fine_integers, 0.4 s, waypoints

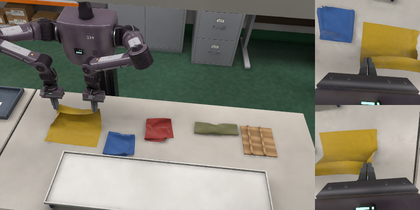R 333 -155 935, 16 4 -99, 1 -100 -4, 3. L 330 61 935, 16 -3 -99, 2 -100 3, 3. Base. Camera 1401 468 2130, -69 -4 -72, -9 100 3
33322,-15537,93460,-30941,-172,-2439,264,33037,6070,93521,30998,280,2452,267,0,0,0

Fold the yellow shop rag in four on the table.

33526,-15548,93530,-30941,-165,-2441,397,33118,6042,93437,30995,279,2447,552,4,-3,-4
